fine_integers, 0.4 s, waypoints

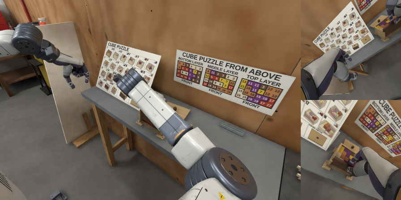R 571 88 98, 1 1 -100, 100 -4 1, 0, tips 15 37 125, 16 56 126, 6 44 65, -10 41 59, -21 41 53. L 430 369 202, 0 0 -100, -100 0 0, 29, tips 15 -16 125, 15 -77 126, 7 -43 74, -9 -40 66, -22 -39 60. Camera 198 -224 516, 62 53 -59, 65 -76 0
57069,8821,9832,22602,21805,310,0,1496,3745,12468,1597,5583,12599,633,4384,6523,-1024,4102,5866,-2140,4095,5332,42990,36911,20173,22213,-22191,44,2919,1495,-1607,12459,1499,-7702,12551,653,-4350,7447,-947,-3971,6625,-2161,-3874,5982

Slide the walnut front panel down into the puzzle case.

57099,8894,8224,22606,21794,328,49,1501,3790,12418,1597,5537,12549,626,4376,6499,-1037,4163,5800,-2052,4015,5409,43010,36912,20166,22214,-22192,44,2965,1507,-1539,12463,1502,-7710,12550,655,-4352,7415,-947,-3973,6638,-2147,-3874,5987
